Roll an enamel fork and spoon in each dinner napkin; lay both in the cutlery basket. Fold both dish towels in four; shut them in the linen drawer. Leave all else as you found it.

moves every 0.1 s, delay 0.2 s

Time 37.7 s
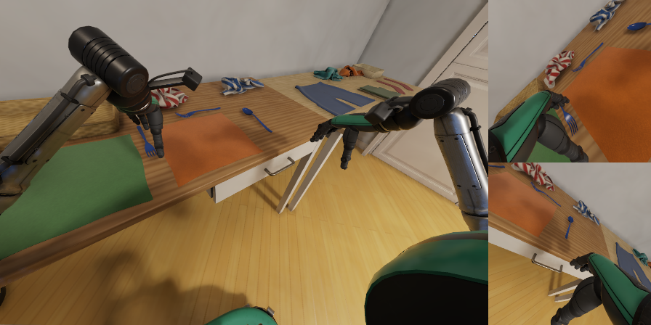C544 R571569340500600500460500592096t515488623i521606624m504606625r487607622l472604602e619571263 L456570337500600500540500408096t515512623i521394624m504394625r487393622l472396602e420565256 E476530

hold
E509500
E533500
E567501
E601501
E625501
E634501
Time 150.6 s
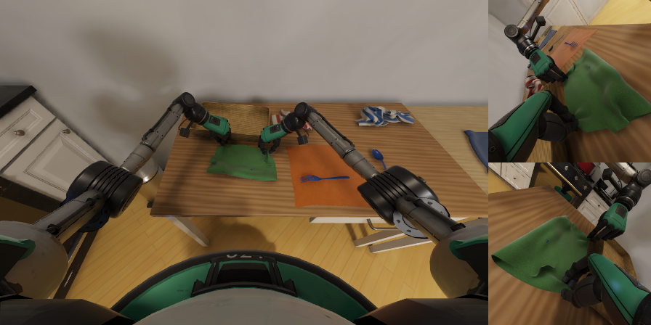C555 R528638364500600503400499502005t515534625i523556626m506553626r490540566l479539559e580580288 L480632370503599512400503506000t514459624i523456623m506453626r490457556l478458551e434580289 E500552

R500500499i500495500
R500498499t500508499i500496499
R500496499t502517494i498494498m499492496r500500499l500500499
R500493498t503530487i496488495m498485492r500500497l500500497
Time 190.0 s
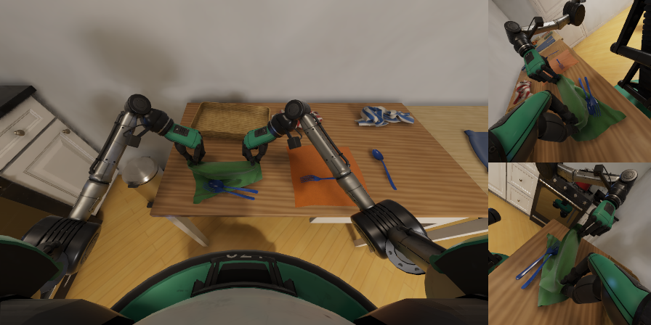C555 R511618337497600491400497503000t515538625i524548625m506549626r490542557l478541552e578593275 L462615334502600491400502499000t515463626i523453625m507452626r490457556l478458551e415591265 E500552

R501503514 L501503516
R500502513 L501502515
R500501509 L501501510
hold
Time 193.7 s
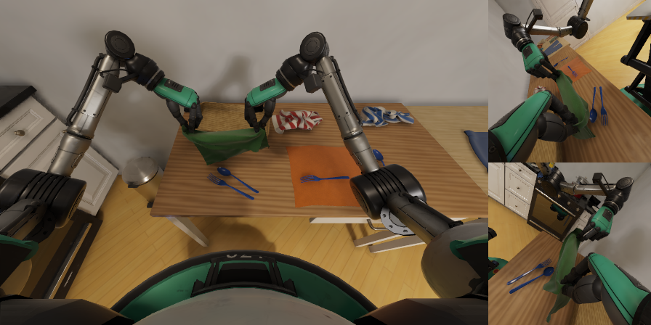C555 R513585344497600491400497503000t515538625i524548625m506549626r490542557l478541552e576580289 L464586343502600492400502499000t515463626i523453625m507452626r490457556l478458551e411574281 E500552

R501485499e506490506 L500485499e494488504
R500485499e506490506 L500485499e495489504
R500485498e505490505 L501485499e495489504
R500486498e503492505 L501486499e496490504
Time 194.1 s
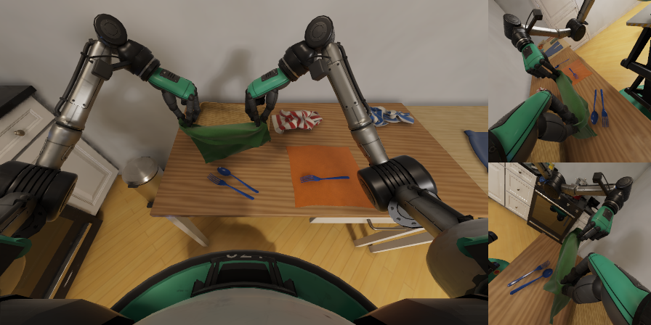C555 R513579344497600491400497503000t515538625i524548625m506549626r490542557l478541552e578576292 L464580343502600492400502499000t515463626i523453625m507452626r490457556l478458551e409570283 E500552

R501487498 L501486499e496490503
R501491499 L500492499
L500496499
hold
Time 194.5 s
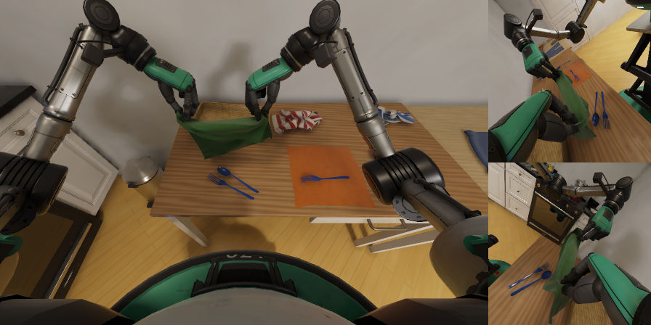C555 R513574343497600491400497503000t515538625i524548625m506549626r490542557l478541552e580573294 L464574343502600492400502499000t515463626i523453625m507452626r490457556l478458551e407566284 E500552

hold
hold
hold
hold
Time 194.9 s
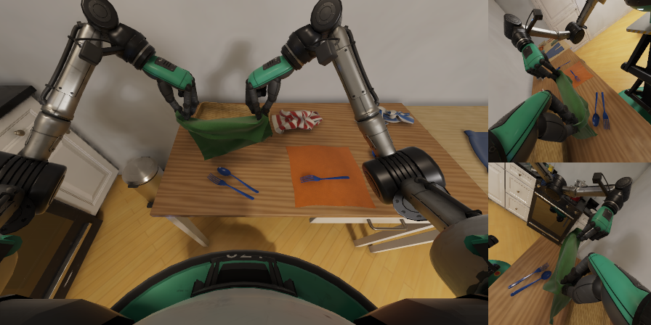C555 R514573343497600491400497503000t515538625i524548625m506549626r490542557l478541552e580572294 L464574342502600492400502499000t515463626i523453625m507452626r490457556l478458551e406565284 E500552

hold
hold
hold
hold
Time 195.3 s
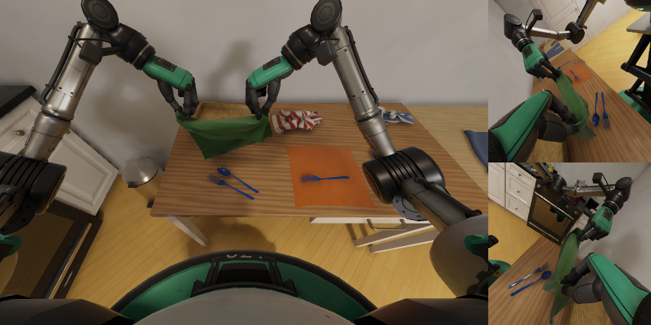C555 R514573343497600491400497503000t515538625i524548625m506549626r490542557l478541552e580572294 L464574342502600492400502499000t515463626i523453625m507452626r490457556l478458551e406566284 E500552

hold
L500499500
hold
hold
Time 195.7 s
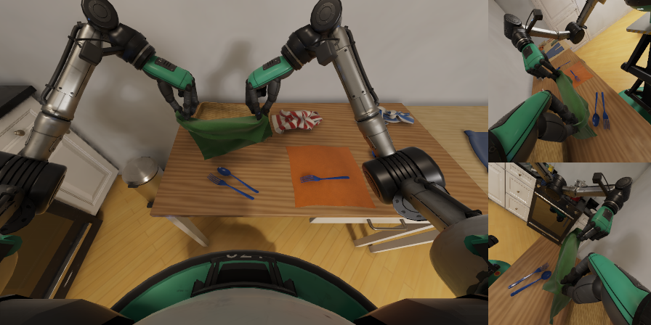C555 R514573343497600491400497503000t515538625i524548625m506549626r490542557l478541552e580572294 L464574342502600492400502499000t515463626i523453625m507452626r490457556l478458551e407566284 E500552

hold
R498500499502503499500t501512497i498496499 L503494498504498500500
R497499499503505498500t500501499i501507502m501506500r500499502l500500502 L506487497508497501500
R496499499504506498500t500480501i502525503m501520501r500499504l501498503 L507484495510496501500
R497499499504506498500t500465500i502536501m500538500r500498508l500499504 L507484495511496500500
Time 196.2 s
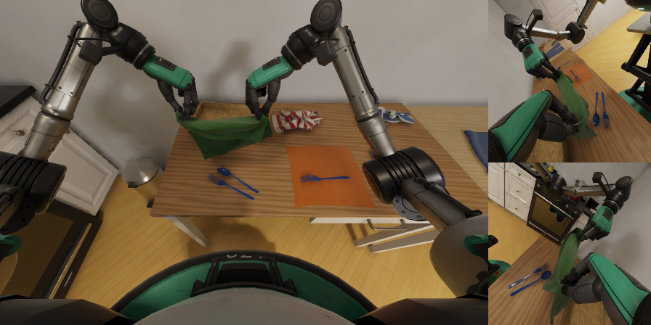C555 R513573343497600492400497504000t515539625i524548625m506549626r490542557l478541552e580572294 L464573342502600493400502498000t515463626i523453625m507452626r490457556l478458551e406565284 E500552

R497500499504507498500t500466499i500535499m499531500l500499503 L507484495511496500500
R496499499504506499500i498521497m499522498 L508485496510496500500
R497500499503504499500i497509498r500500502l500500502 L505490498
L502496499502499500500
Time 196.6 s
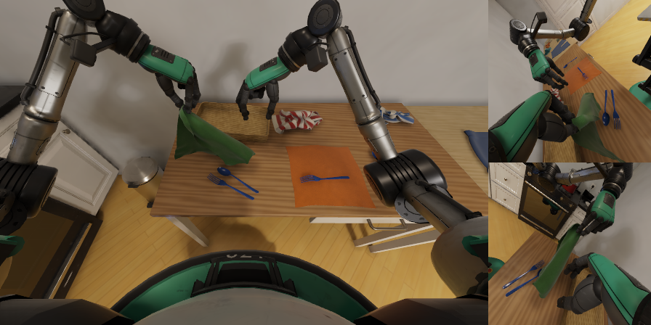C555 R512573343499600498401500513057t515511626i526582627m506582627r490540564l478540556e581573293 L467567341501600509400502492000t515463626i523452625m507452626r490457556l478458551e404565282 E500552

R500500500500500500500r500500501
Rl501500502
hold
hold
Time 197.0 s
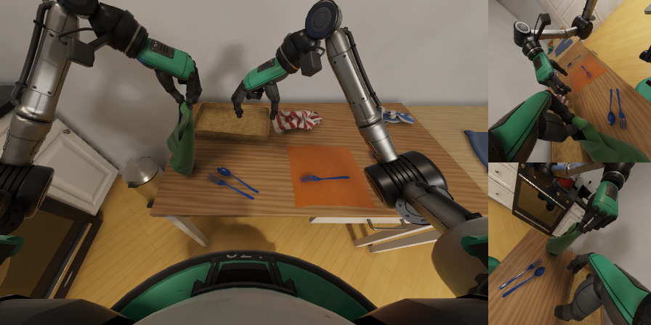C555 R511573343500600500401500517073t515503624i523591625m506591625r490540566l478540558e581574292 L469564341500599514401502490000t515463626i523452625m507452626r490457556l478458551e403565282 E500552

R501500500499501501500l500499501
R506501500497506503500 L503497499501499500500
R512503499494511505500 L505494498502498500500
R515504499493514507500 L507492498503498500500
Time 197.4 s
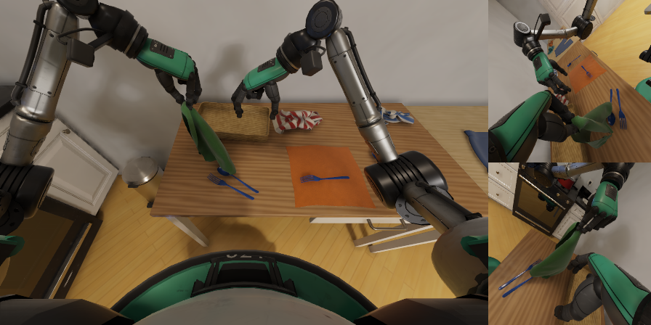C555 R511573343500600500401500517073t515502624i523591625m506591625r490540566l479540559e581574292 L469564341500599514401502490000t515463626i523452625m507452626r490457556l478458551e403565282 E500552

R515505499493515508500 L507492498503498500500
R515504499493515508500 L507493498503498499500
R515504499492515507500 L507493498503498499500
R515504499492514507500 L506493499503498499500
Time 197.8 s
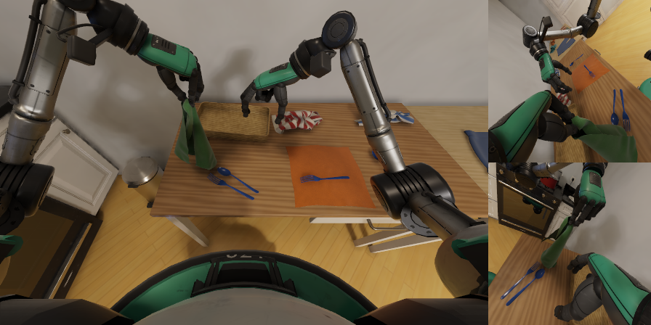C555 R516575342490599492406493535073t515502624i523591625m506591625r490540566l478539560e585578287 L471561340500599517401502488000t515463626i523452625m507452626r490457556l478458551e403564282 E500552

R514505498492514507500 L506493499502498500500
R515505498493514507500 L507494498502498500500
R515505498493515507500 L507494498503498499500
R515505498493515508500 L507493498503498499500
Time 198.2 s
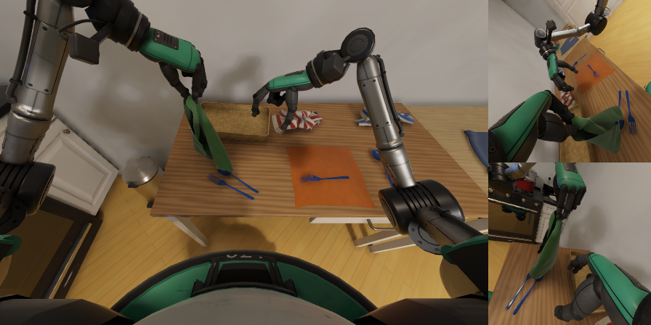C555 R522576342477596484417489554073t515502624i523591625m506591625r490540566l478539560e590582281 L473559340500598521401504485000t515463626i523452625m507452626r490457556l478458551e404564283 E500552

R514505498492515508500 L507492498503498499500
R514505498492514507500 L507493498503498500500
R514505498493514507500 L507493499503498500500
R515505499493514507500 L507493499502497499500
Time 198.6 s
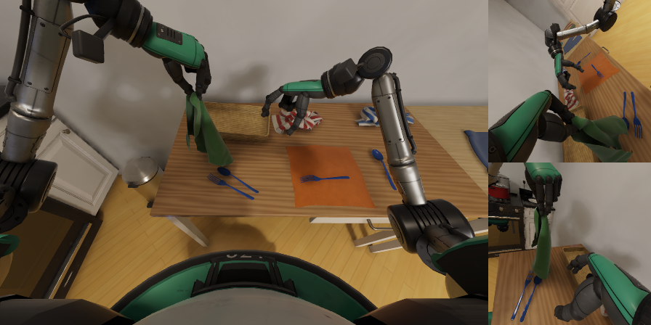C555 R527578341463591481432487572073t515502624i523591625m506591625r490540566l478539560e593587273 L476556340501597525402505482000t515463626i523452625m507452626r490457556l478458551e405563284 E500552

R515505499492515508500 L507493498502497499500
R515505499492515508500 L506493497503498499500
R515505498493514507500e499510481 L506492498503498500500
R514505497493514507500 L506493498503498499500
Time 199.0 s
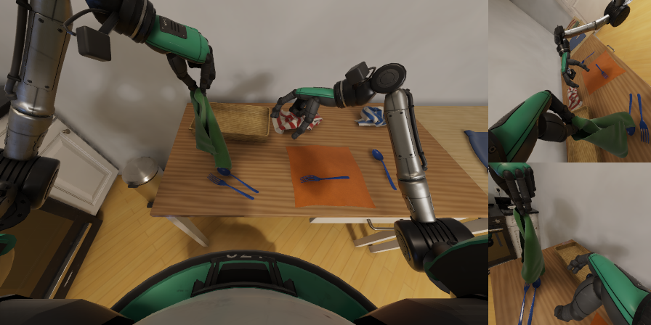C555 R533580340450584480449490585073t515502624i523591625m506591625r490540566l478539560e595590265 L479553339500596528403507478000t515463626i523452625m507452626r490457556l478458551e406563285 E500552

R514505497492515507500 L507494499503498499500
R514505497492515507500 L507494498503498499500
R514505498493513507500 L507494498502498500500
R508503499496508505500
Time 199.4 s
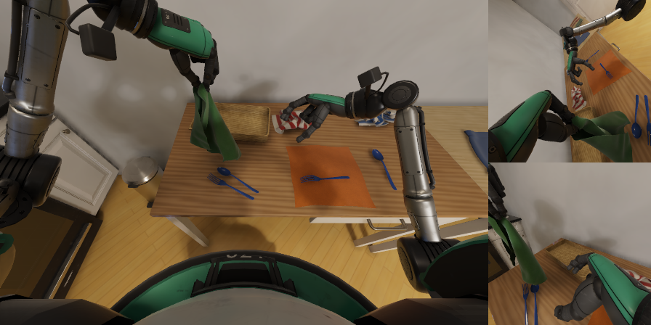C555 R538582340437576484469495595073t515502624i523591625m506591625r490540566l478539560e595594257 L482550339500595532403508476000t515463626i523452625m507452626r490457556l478458551e407562286 E500552

R503501500 L501498500
R500500500
hold
hold
